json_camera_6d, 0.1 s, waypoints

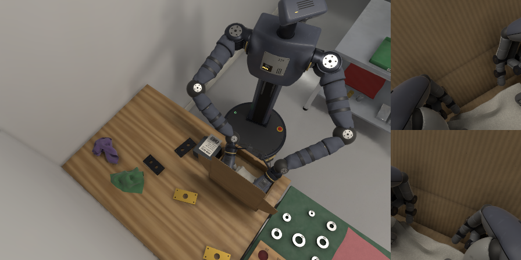R 193 260 1368, 26 79 55, -55 59 -59, 13, tips 15 27 124, 15 66 125, 7 44 74, -10 41 66, -21 39 59. L 269 311 1338, -30 49 82, 66 -51 55, 13, tips 16 -27 124, 15 -67 125, 7 -44 74, -10 -41 66, -21 -39 59. Base. Camera 1386, -5 -44 -89
{"right": {"position": [0.193, 0.260, 1.368], "rotation": [0.791, 0.155, -0.592, -0.554, 0.591, -0.586], "gripper": 0.013, "thumb": [0.015, 0.027, 0.124], "index": [0.015, 0.066, 0.125], "middle": [0.007, 0.044, 0.074], "ring": [-0.010, 0.041, 0.066], "little": [-0.021, 0.039, 0.059]}, "left": {"position": [0.269, 0.311, 1.338], "rotation": [-0.687, -0.707, 0.166, 0.661, -0.514, 0.547], "gripper": 0.013, "thumb": [0.016, -0.027, 0.124], "index": [0.015, -0.067, 0.125], "middle": [0.007, -0.044, 0.074], "ring": [-0.010, -0.041, 0.066], "little": [-0.021, -0.039, 0.059]}, "base": [0.000, 0.000, 0.000]}

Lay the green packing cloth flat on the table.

{"right": {"position": [0.191, 0.242, 1.332], "rotation": [0.789, 0.157, -0.594, -0.555, 0.596, -0.580], "gripper": 0.013, "thumb": [0.015, 0.027, 0.124], "index": [0.015, 0.067, 0.125], "middle": [0.007, 0.043, 0.074], "ring": [-0.010, 0.041, 0.067], "little": [-0.021, 0.039, 0.060]}, "left": {"position": [0.268, 0.293, 1.302], "rotation": [-0.690, -0.704, 0.168, 0.663, -0.521, 0.538], "gripper": 0.013, "thumb": [0.015, -0.026, 0.125], "index": [0.015, -0.067, 0.125], "middle": [0.007, -0.044, 0.073], "ring": [-0.010, -0.041, 0.066], "little": [-0.021, -0.039, 0.058]}, "base": [0.000, 0.000, 0.000]}
